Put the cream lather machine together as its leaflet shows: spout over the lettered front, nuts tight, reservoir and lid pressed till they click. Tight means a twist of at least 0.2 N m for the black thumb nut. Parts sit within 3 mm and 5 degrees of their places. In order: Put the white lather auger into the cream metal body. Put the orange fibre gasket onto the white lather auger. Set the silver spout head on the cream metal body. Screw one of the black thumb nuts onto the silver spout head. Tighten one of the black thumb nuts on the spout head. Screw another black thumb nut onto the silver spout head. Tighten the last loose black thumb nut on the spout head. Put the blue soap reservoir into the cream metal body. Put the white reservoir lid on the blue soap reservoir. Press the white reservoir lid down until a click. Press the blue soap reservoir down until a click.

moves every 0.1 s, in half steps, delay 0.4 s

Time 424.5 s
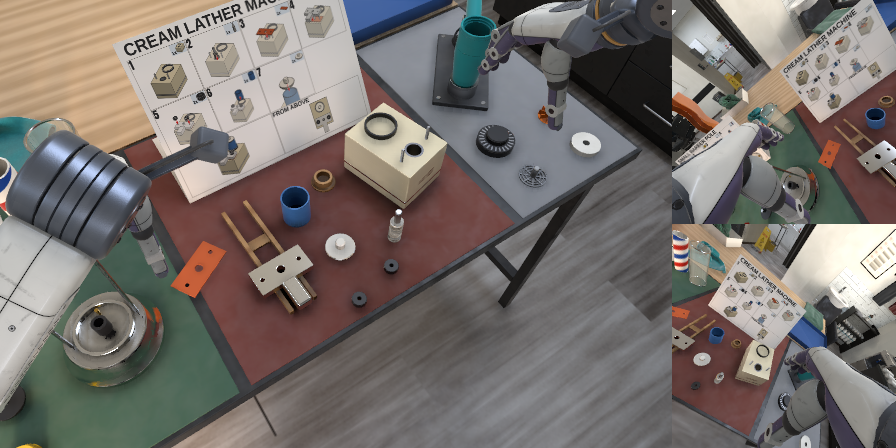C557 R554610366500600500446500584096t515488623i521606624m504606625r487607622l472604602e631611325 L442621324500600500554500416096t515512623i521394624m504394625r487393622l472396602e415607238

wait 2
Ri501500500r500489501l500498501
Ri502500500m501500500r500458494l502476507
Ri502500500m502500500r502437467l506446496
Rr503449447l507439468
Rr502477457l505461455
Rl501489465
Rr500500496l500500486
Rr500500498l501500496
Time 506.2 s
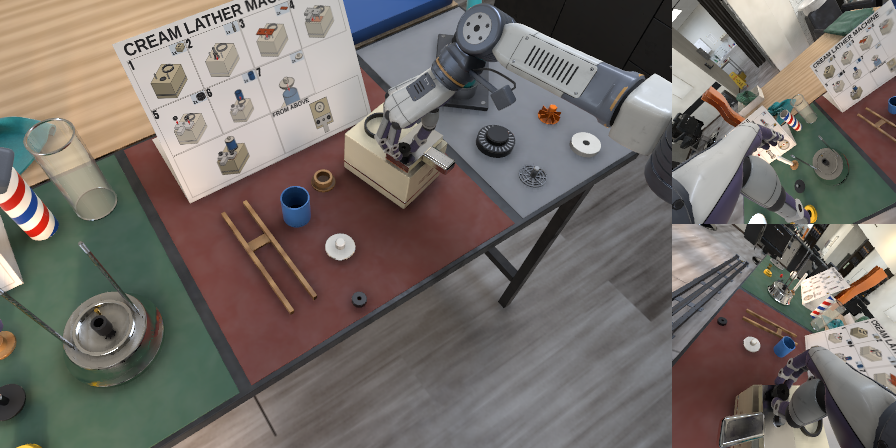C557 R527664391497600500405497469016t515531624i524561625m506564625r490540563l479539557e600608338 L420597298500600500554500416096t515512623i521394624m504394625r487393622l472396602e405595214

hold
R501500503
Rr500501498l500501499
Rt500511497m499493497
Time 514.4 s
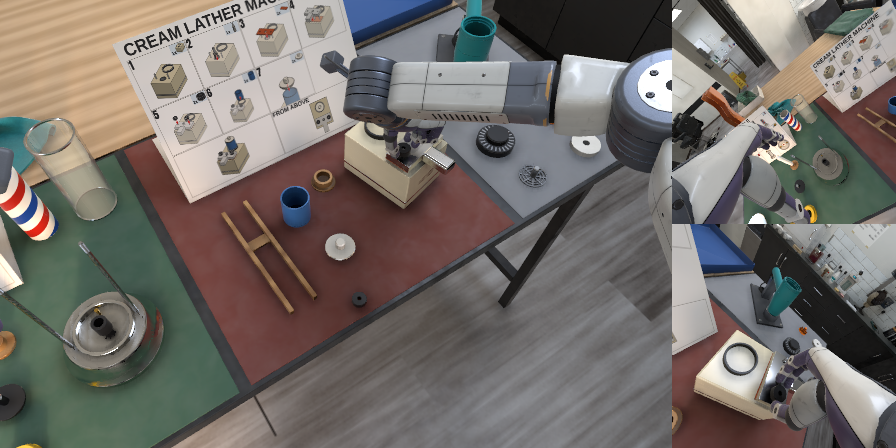C557 R526663391500600500574500567026t515526624i524567625m507567625r490542560l478541554e580593339 L420596298500600500554500416096t515512623i521394624m504394625r487393622l472396602e405595214

R500500500499462502500r500500502
R500500500499462502500
R501500498500464500500r500498503l501498502
R500498500500464500500
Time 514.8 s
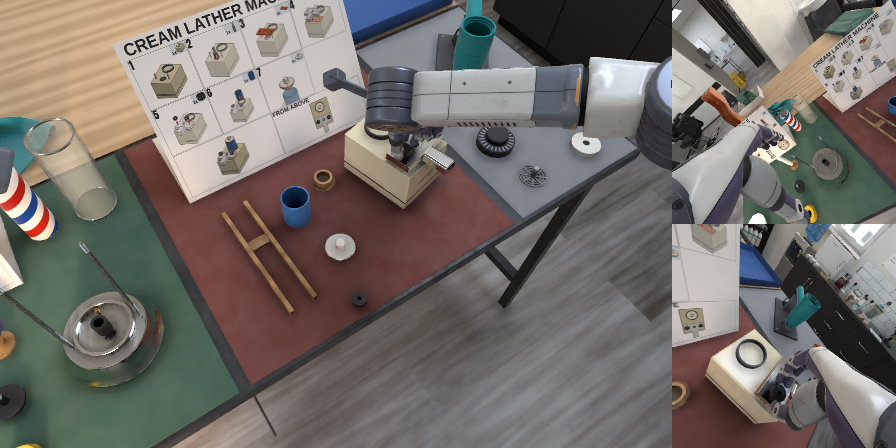C557 R526663391500600500550500587026t515526624i524567625m507568625r490542563l478541557e588592339 L420597298500600500554500416096t515512623i521394624m504394625r487393622l472396602e405595214

R500500500500462500500r500499501l501499501
R502500501502462501500e532496493
R502500501501464503500
R500500500499464502500
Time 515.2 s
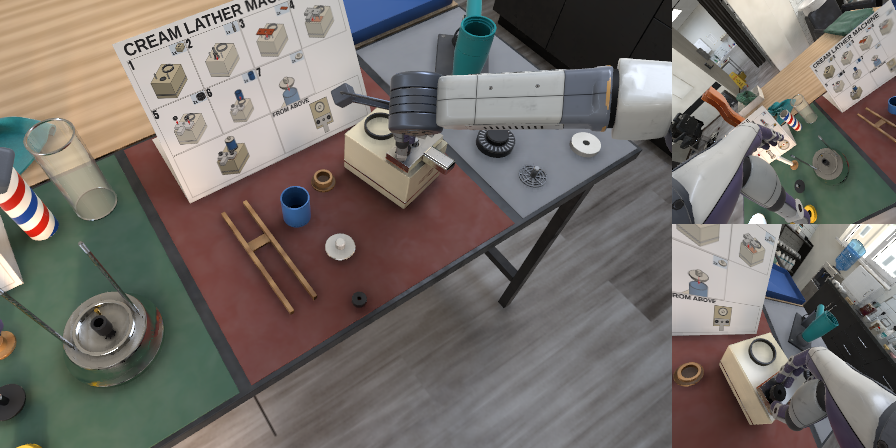C557 R526663391500600500523500597026t515526624i524567625m507568625r490541565l478539559e595591338 L420597298500600500554500416096t515512623i521394624m504394625r487393622l472396602e405595214

R501500498500462500500
R500500500500462500500
R502500501500464500500
R500500500500464500500
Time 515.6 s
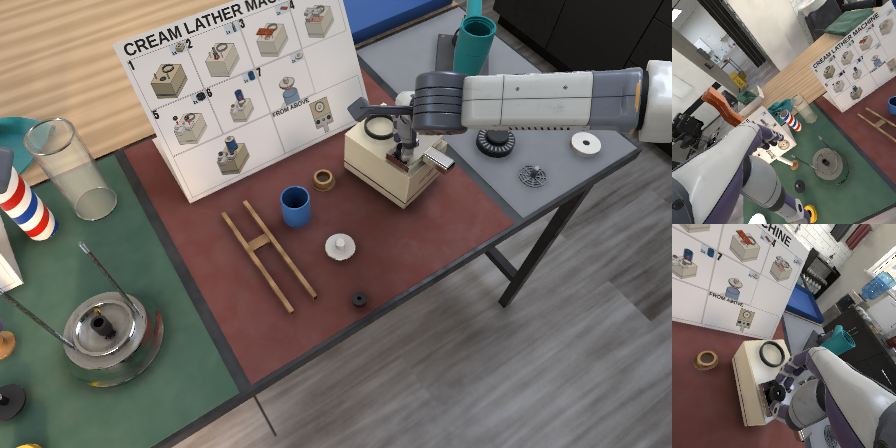C557 R527663391500600500495500600026t515526624i524567625m507568625r490540566l479539559e602591337 L420596298500600500554500416096t515512623i521394624m504394625r487393622l472396602e405595214

R500500500499462502500
R502500501499464502500e519500493
R502500501500464500500
R499500502500462500500
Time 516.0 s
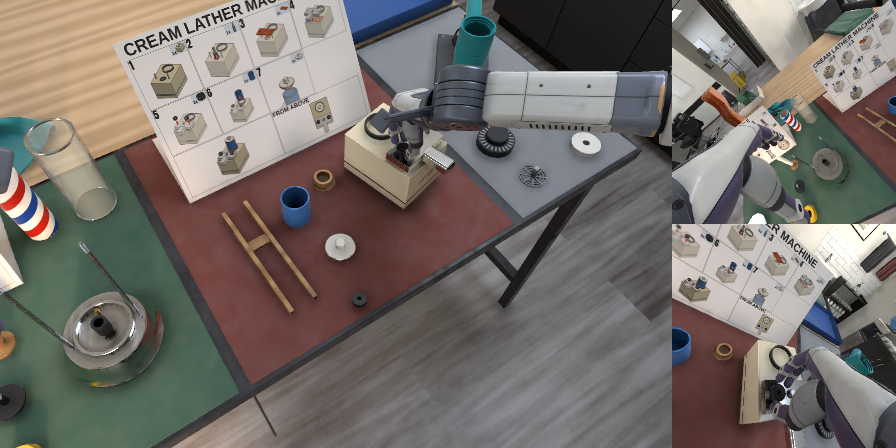C557 R527663391501600500467500594026t515526624i524567625m507568625r490540566l479539559e608593336 L420597298500600500554500416096t515512623i521394624m504394625r487393622l472396602e405595214

R499500502500462500500
R500500500500462500500
R502500501500462500500
R503500499500464500500
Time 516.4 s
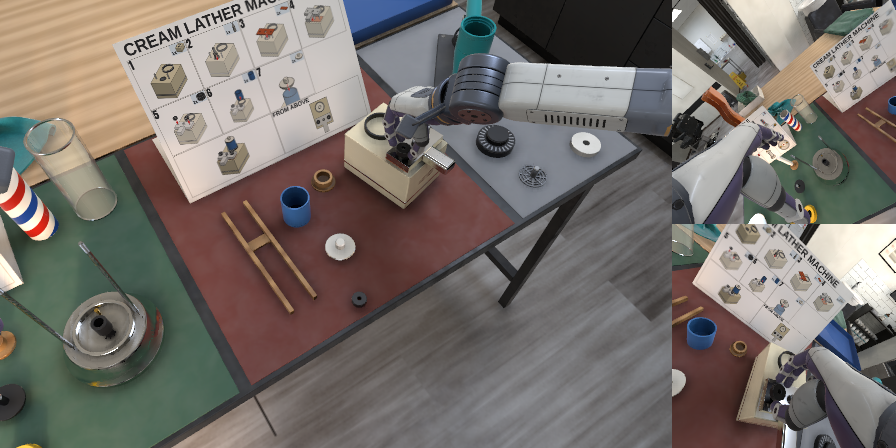C557 R527663391500600500442500582026t515526624i524567625m507568625r490540566l479539559e612593334 L420596298500600500554500416096t515512623i521394624m504394625r487393622l472396602e405595214

R501502498500464500500
R500500500500462500500
R500500500500462500500
R500500500500462500500e491516505
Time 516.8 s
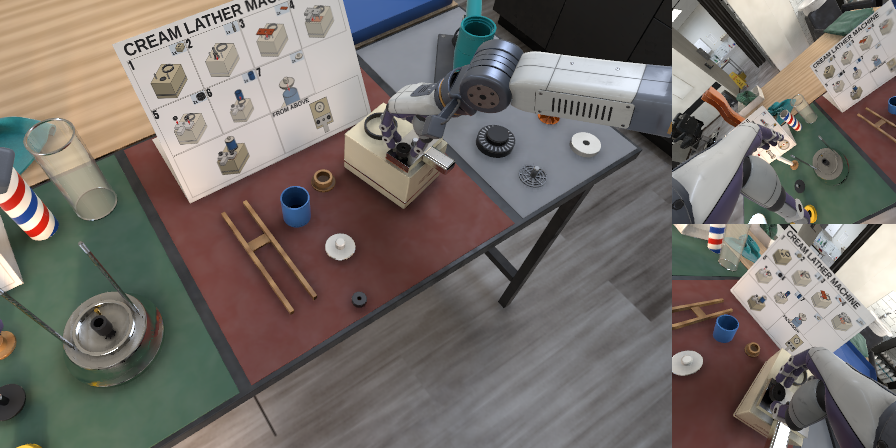C557 R527663391500600500424500565026t515526624i524567625m507568625r490540566l479539559e614596334 L420597298500600500554500416096t515512623i521394624m504394625r487393622l472396602e405595214

R500500500500462500500
R499500502500462500500
R499500502500462500500
R500500500500462500500
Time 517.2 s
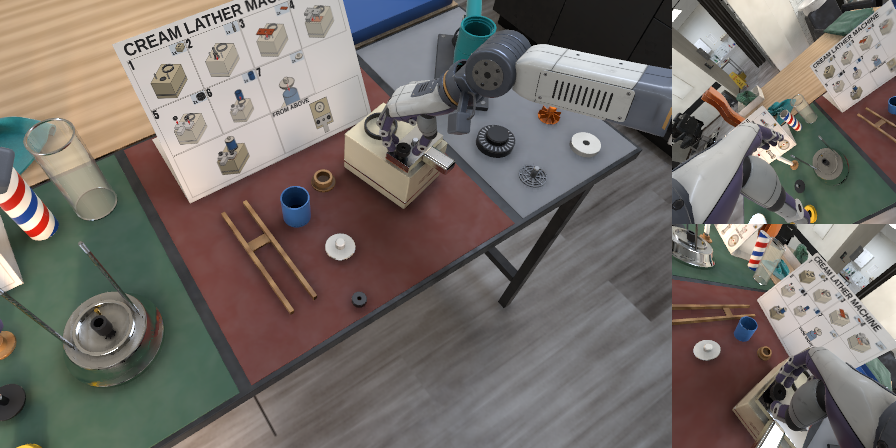C557 R527663391501600500408500538026t515526624i524567625m507568625r490540566l479539559e613599334 L420597298500600500554500416096t515512623i521394624m504394625r487393622l472396602e405595214

R500502500500462500500
R500500500500462500500e469506510
R502500501500462500500
R500500500500464500500
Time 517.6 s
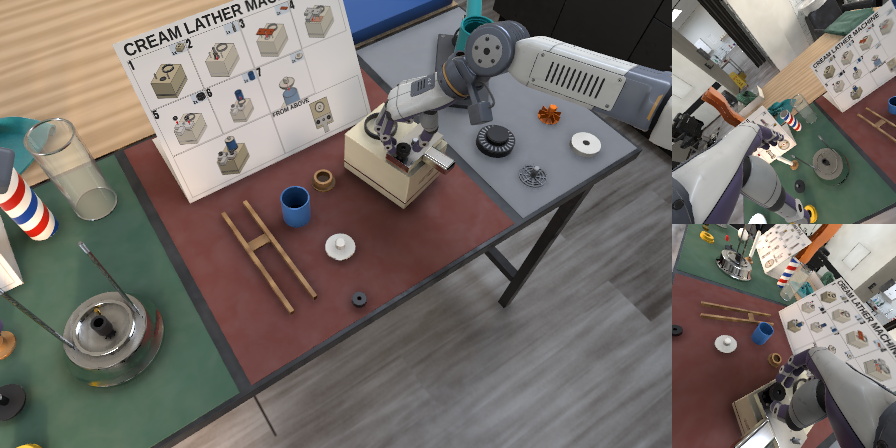C557 R527663391500600500401500514026t515526624i524567625m507568625r490540566l479539559e610603336 L420597298500600500554500416096t515512623i521394624m504394625r487393622l472396602e405595214

R500504500500464500500
R502506501500464500500
R500508500498466499500
R499508502500472500500
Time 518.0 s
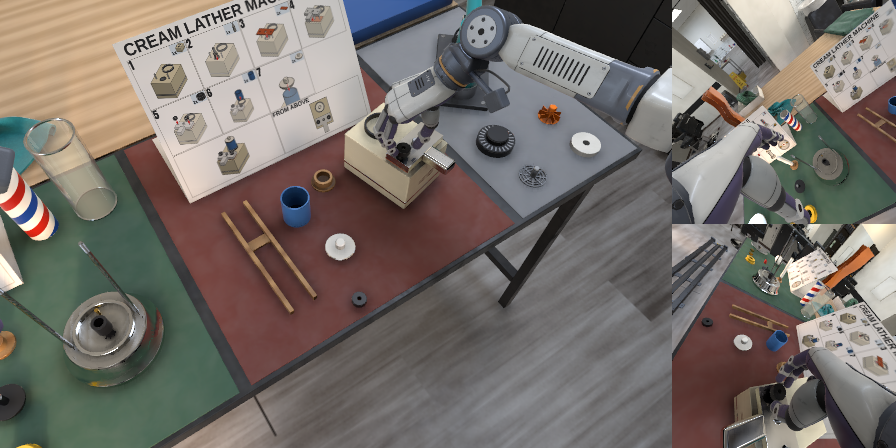C557 R527663391500600500402500482026t515526624i524567625m507568625r490540566l479539559e604605338 L420596298500600500554500416096t515512623i521394624m504394625r487393622l472396602e405595214

R499504502500486500500
R500502500501496498500
hold
hold
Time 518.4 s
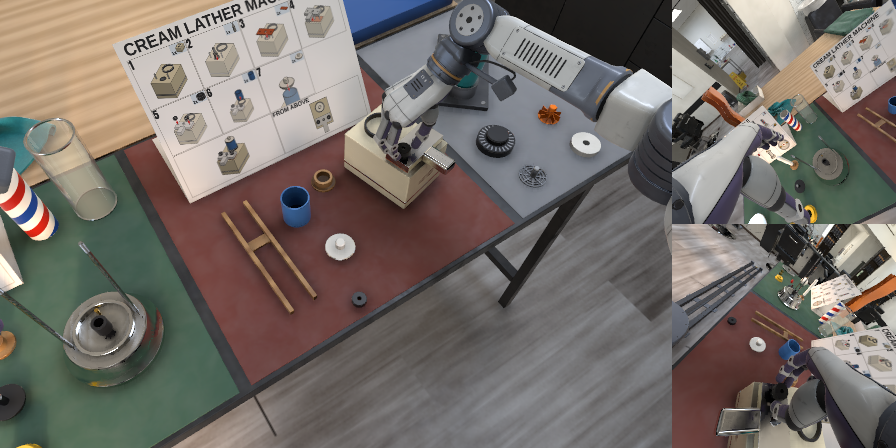C557 R527664391500600500408500460026t515526624i524567625m507568625r490540566l479539559e595608339 L420597298500600500554500416096t515512623i521394624m504394625r487393622l472396602e405595214

Rt500504500i499495500m500495500
hold
Rt500504500i500495500m500495500
Rt500504500i500499500m500501500
R502500501t501503499i500497499m500498499
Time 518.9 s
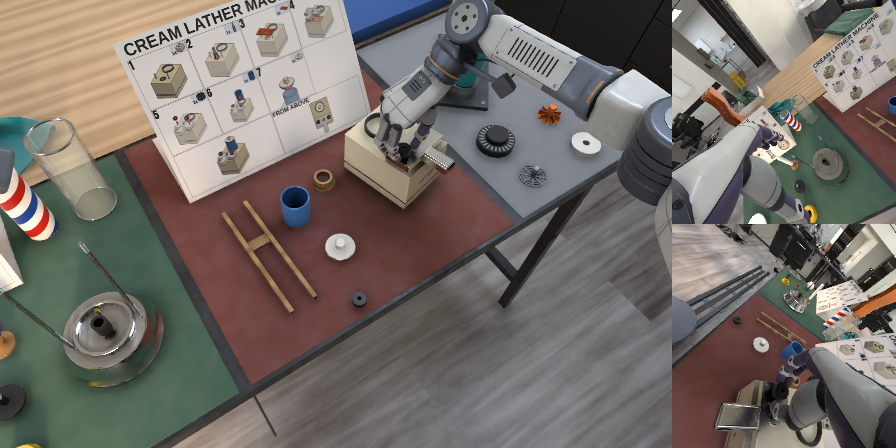C557 R527665391500600500411500454026t515526624i524567625m507568625r490540566l479539559e592608340 L420596298500600500554500416096t515512623i521394624m504394625r487393622l472396602e405595214

Rt501507498i499495498m500496498r500500498l500500498
Rt501510497i499493498m499493498r500500497
Rr500500497l501500497
Ri499493498r500500497
Rt501510497r500500497l501501498
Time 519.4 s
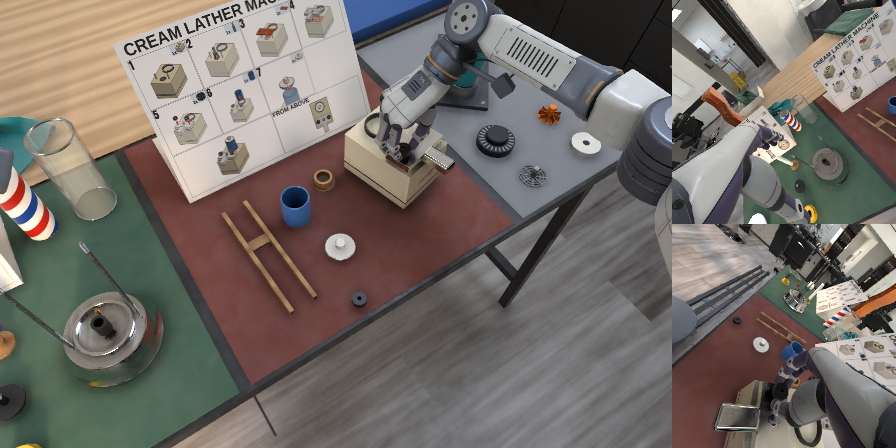C557 R527664391500600501411500454020t515530625i524564626m507565626r490540566l479539559e592608340 L420597298500600500554500416096t515512623i521394624m504394625r487393622l472396602e405595214

Rr500500497l500500498
R502500501500502500500r500500497l500500498
R502498501500510500500
R500498500500520500500r500501497l500501498
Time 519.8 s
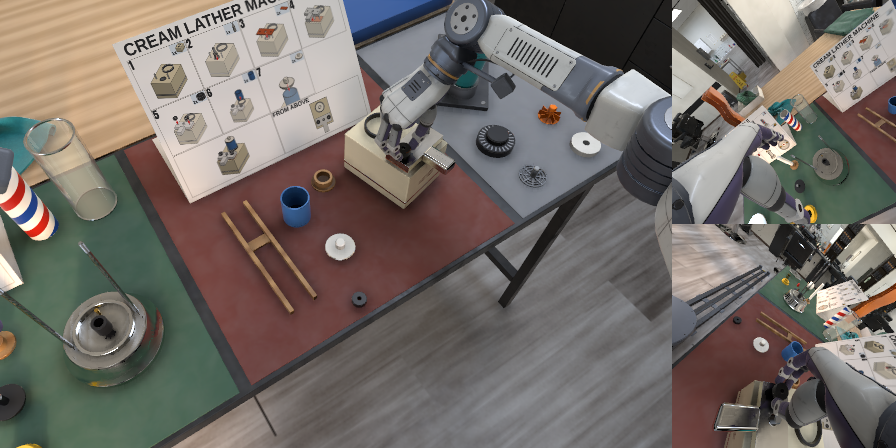C557 R527665391500600500411500454018t515531624i524563625m506564625r490540562l479539556e592608340 L420597298500600500554500416096t515512623i521394624m504394625r487393622l472396602e405595214

R500498500500530500500e537488496
R500498500500534500500
R500498500499536502500r499501499l500501499
R500500500499536502500
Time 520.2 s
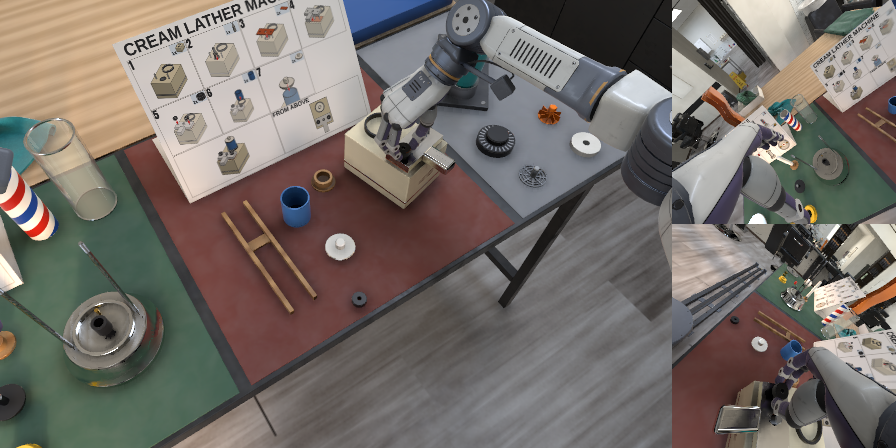C557 R527665391500600500410500457017t515531624i524563625m506564625r490540559l479539554e593608339 L420597298500600500554500416096t515512623i521394624m504394625r487393622l472396602e405595214

R502498501500536500500
R502498501500536500500r500501499l500501499
R500498500500536500500
R500498500500536500500e528480489
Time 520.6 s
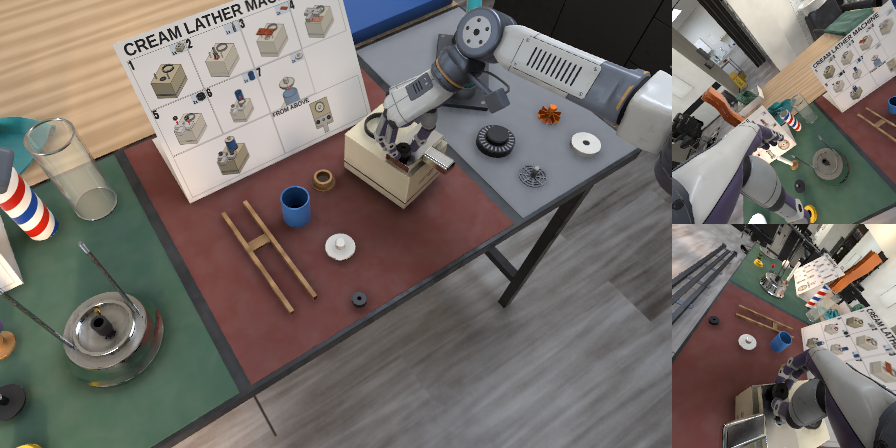C557 R527665391500600500402500483017t515531624i524563625m506564625r490542557l479541552e601607338 L420597298500600500554500416096t515512623i521394624m504394625r487393622l472396602e406595214

R502500501500536500500
R502500501500536500500
R502498501501536498500
R500500500500536500500
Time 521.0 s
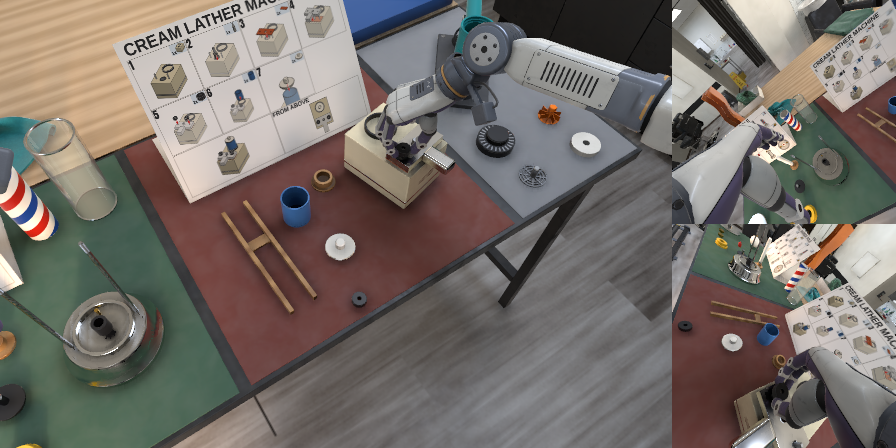C557 R527665391500600500400500510017t515531624i524563625m506564625r490542556l478542551e608605336 L420597298500600500554500416096t515512623i521394624m504394625r487393622l472396602e406595214

R500500500502536501500
R500500500500536500500e504474495
R500500500500536500500
R500498500500536500500
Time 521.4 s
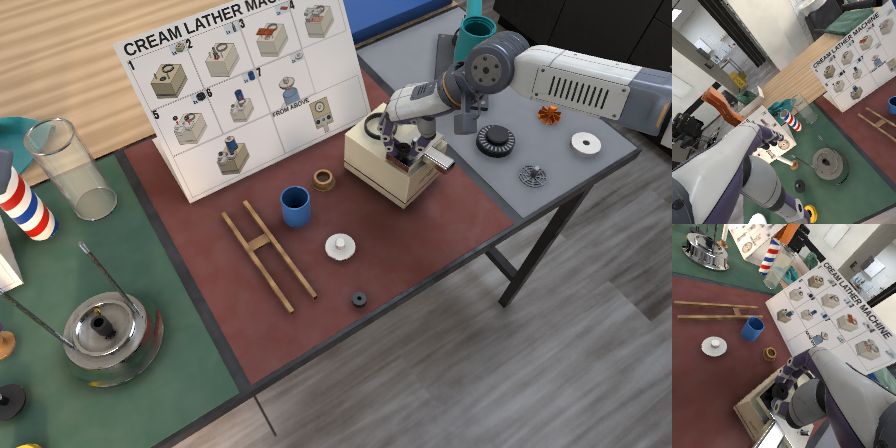C557 R527665391501600500407501536017t515531624i524563625m506564625r490542556l478542551e612601335 L420597298500600500554500416096t515512623i521394624m504394625r487393622l472396602e405595214

R500500500500536500500
R500500500500536500500
R500500500500536500500
R500500500498536499500e488486503
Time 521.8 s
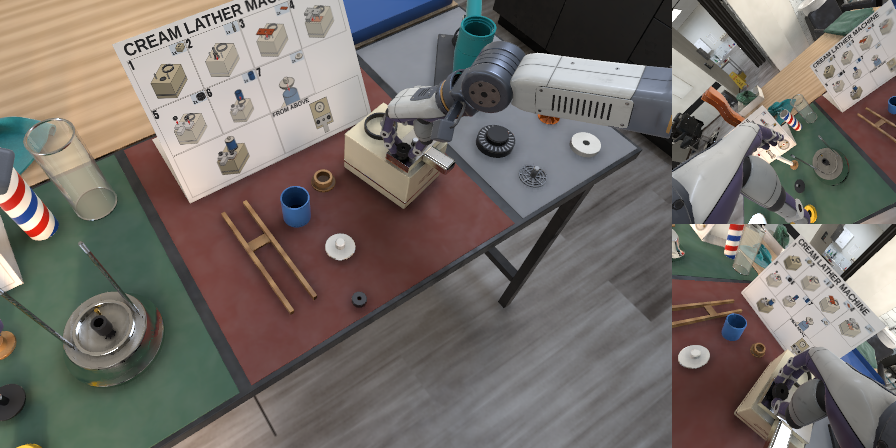C557 R527665391500600500420500560017t515531624i524562625m506563625r490542556l478542551e613596334 L420597298500600500554500416096t515512623i521394624m504394625r487393622l472396602e406595214

R500500500498536499500
R500500500500538500500
R500500500500538500500
R500500500500536500500
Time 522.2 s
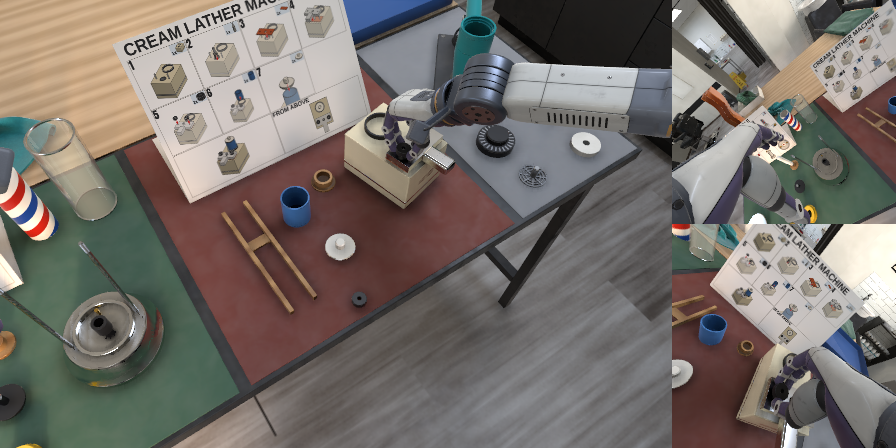C557 R527665391500600500438500579017t515531624i524562625m506563625r490542556l478542551e613593334 L420596298500600500554500416096t515512623i521394624m504394625r487393622l472396602e406595214

R500500500500536500500
R500500500500536500500e472490507
R500500500501536498500
R499500502501536498500
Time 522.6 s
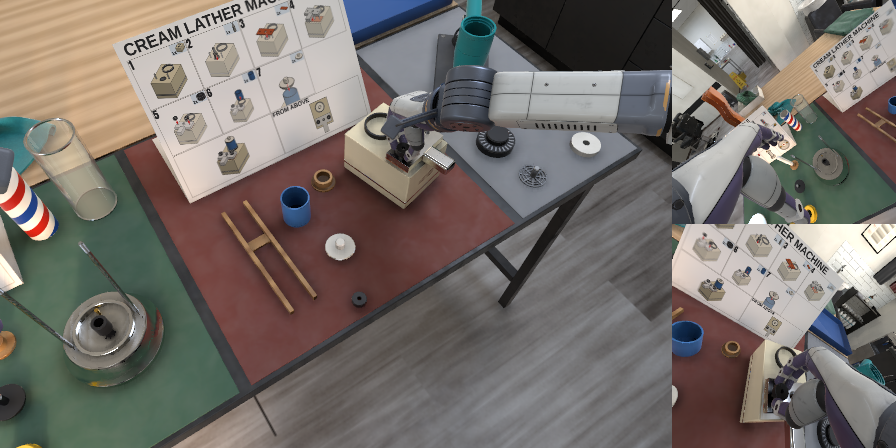C557 R526665391500600500463500593017t515531624i524562625m506563625r490542556l478542551e609592335 L420597298500600500554500416096t515512623i521394624m504394625r487393622l472396602e405595214

R499500502500536500500m501494497r500501500
R500500500500536500500
R500500500500536500500
R500500500498534499500
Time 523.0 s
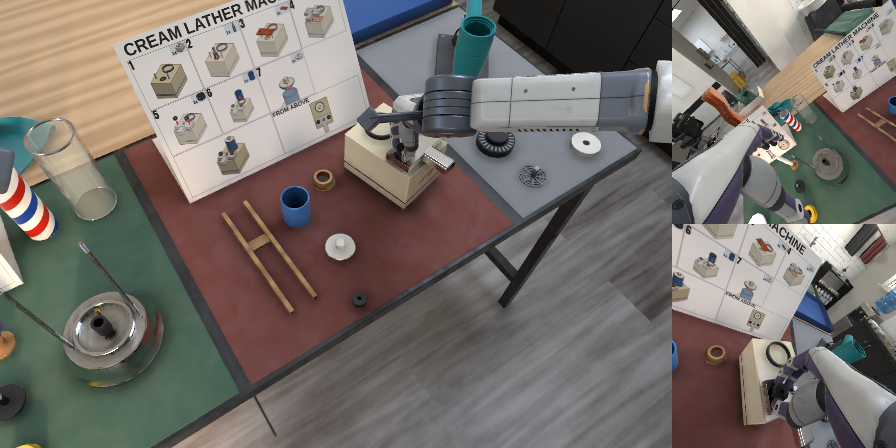C557 R526665391500600500485500599017t515531624i524562625m506563625r490542556l478542551e604590336 L420597298500600500554500416096t515512623i521394624m504394625r487393622l472396602e405595214

R500500500498536499500e464494505
R500500500500536500500
R500500500500536500500
R500500500500536500500
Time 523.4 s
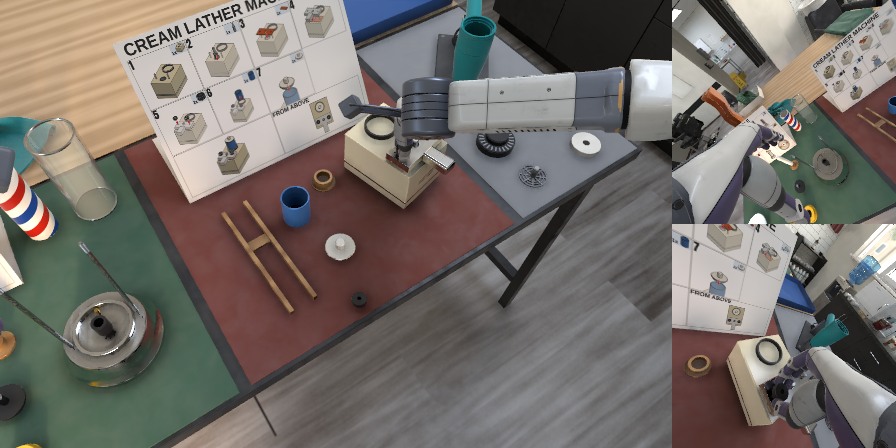C557 R526665391500600500516500599017t514530624i524562625m507563625r490543556l478542551e598590338 L420597298500600500554500416096t515512623i521394624m504394625r487393622l472396602e405595214

R502500501501536498500
R500500500501536498500
R500500500500536500500
R500500500500534500500e466502502
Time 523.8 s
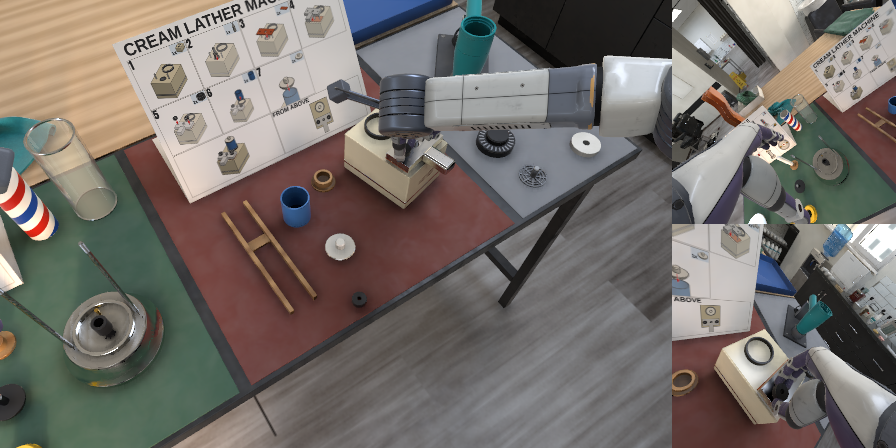C557 R526665391499600500542500591017t514530624i524562625m507563625r490543556l478542551e591590339 L420597298500600500554500416096t515512623i521394624m504394625r487393622l472396602e405595214

R499500502500534500500
R499500502498536499500
R500500500498536499500
R500500500500536500500
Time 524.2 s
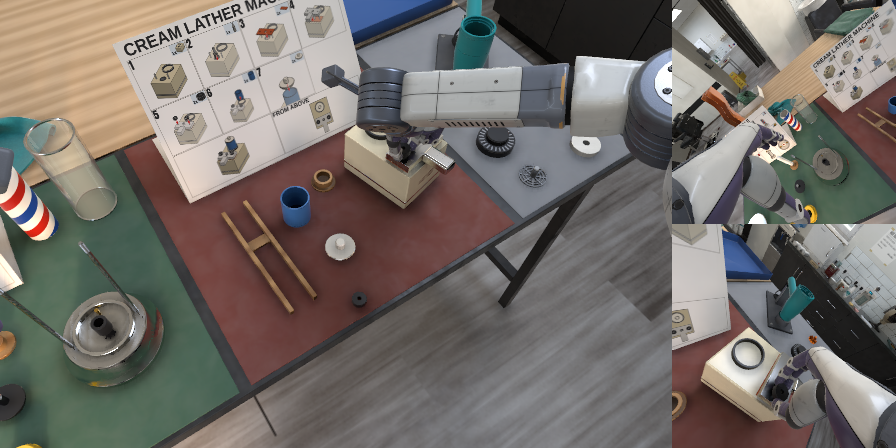C557 R526665391500600500565500576017t514530624i524561625m507563625r490543556l478542551e584592339 L420597298500600500554500416096t515512623i521394624m504394625r487393622l472396602e405595214

R500500500500536500500
R500502500500534500500
R499500502500530500500
R501500503500526500500t503511497i498496499e473504496
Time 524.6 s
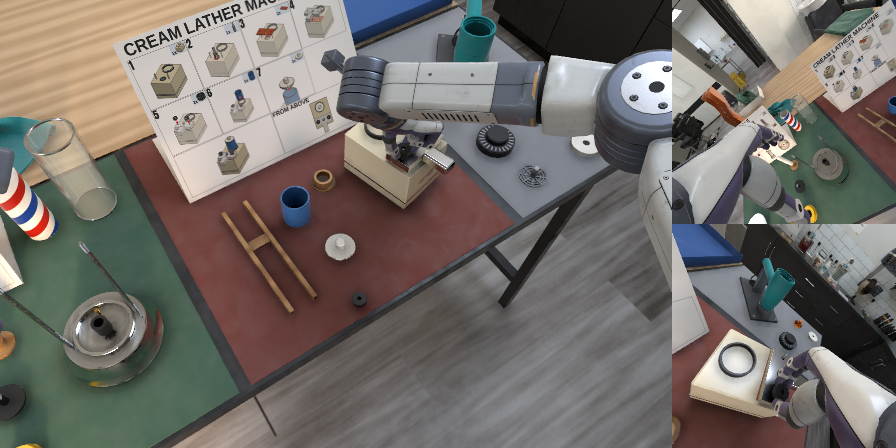C557 R526665391500600500583500556017t514530624i524561625m507563625r490543556l478542551e576593339 L420597298500600500554500416096t515512623i521394624m504394625r487393622l472396602e405595214

R500500500500516500500
R500500500
hold
Rt503509498i500496499m499495498
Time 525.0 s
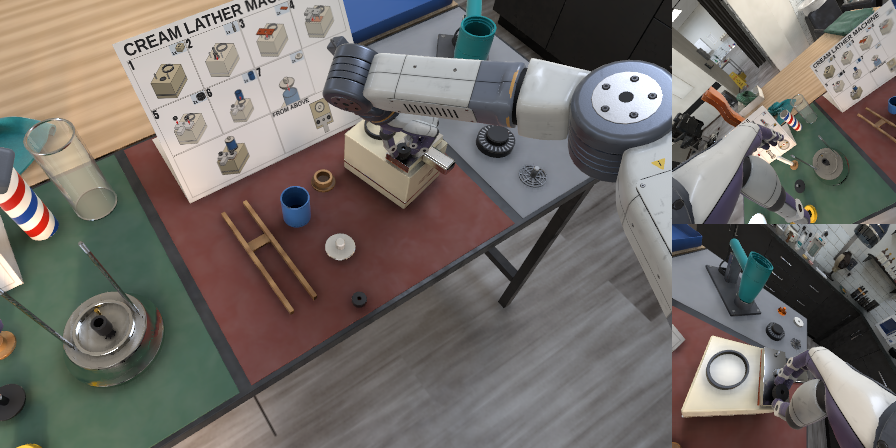C557 R526665391500600500594501534017t514530624i524561625m507563625r490543556l478542551e570596339 L420596298500600500554500416096t515512623i521394624m504394625r487393622l472396602e405595214

hold
Rt502507499i500497500m499496499
Rt502506499i499498499m500497499
R501498503t501502500i500499500m500499500
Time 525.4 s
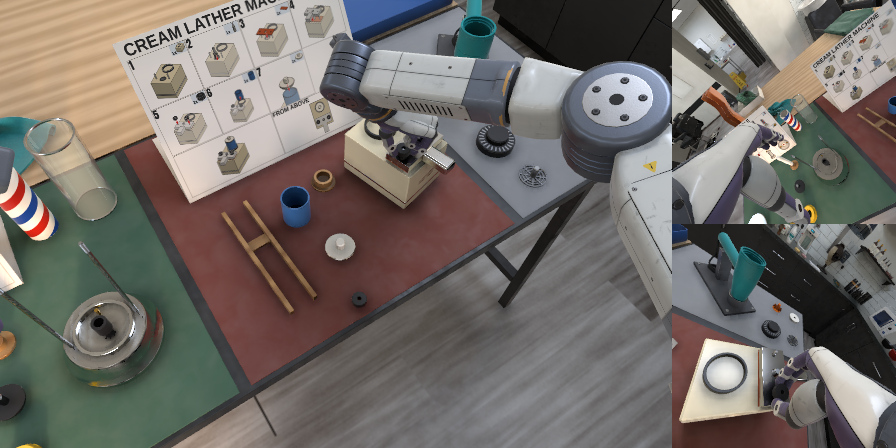C557 R526665391500600500595500530017t514530624i523562625m507563625r490543556l478542551e568596339 L420596298500600500554500416096t515512623i521394624m504394625r487393622l472396602e406595214

R501498503t500499500i500501500m500501500
Rt500497500i500503500m500503500
R500498500500498500500
R500496500500488500500
R501496498500478500500i500502500r500499502l500499501
R501494498500470500500i500502500m500501500r500500504l501498505
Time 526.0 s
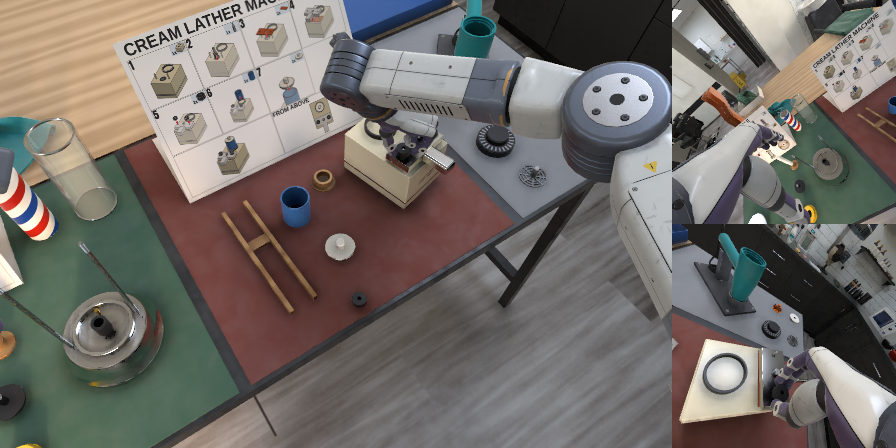C557 R526664391500600500595500530020t515528625i524563626m506564625r490543556l478542551e568596339 L420597298500600500554500416096t515512623i521394624m504394625r487393622l472396602e406595214

R500494500500466500500r500499504l500499503
R502496501500464500500i500501500r500499503l501498503
R501498498500462500500r500500502l501498503
R501500498500462500500r500500502e533484500
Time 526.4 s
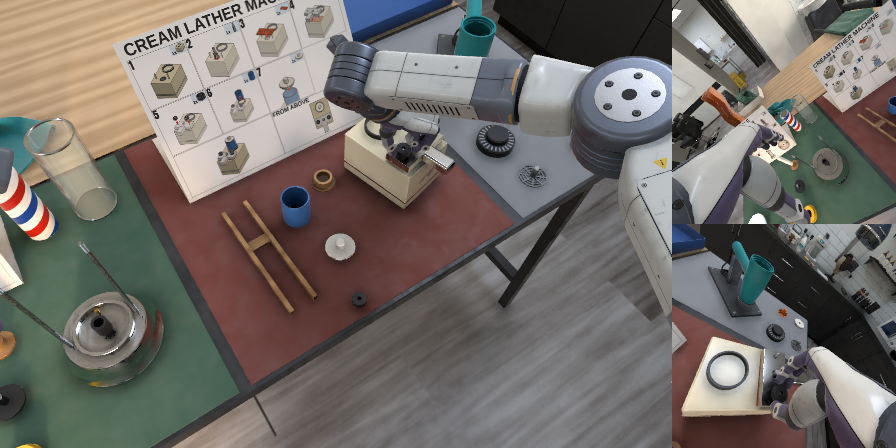C557 R526664391500600500591500541024t515527624i523566625m506566625r490543557l478541551e571595339 L420597298500600500554500416096t515512623i521394624m504394625r487393622l472396602e406595214

R498500499500462500500r500500502l500500502
R498500499500462500500r500500502
R501502498500464500500r500500502l500500501
R502502501500464500500l500500502
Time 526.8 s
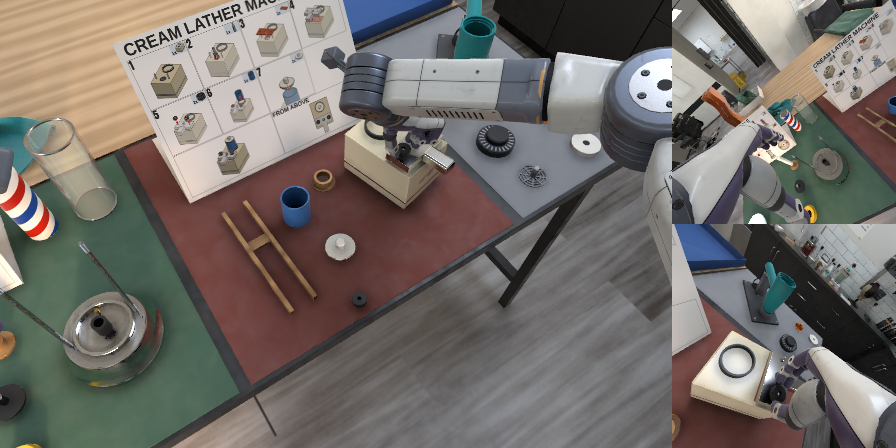C557 R526663391500600500579500562025t515527624i523567625m506567625r490542561l479539556e578592339 L420597298500600500554500416096t515512623i521394624m504394625r487393622l472396602e406595214

R502500501500464500500r500499501
R500500500500462500500r500499501
R500500500501462503500e536492495
R500500500501462503500r500499501
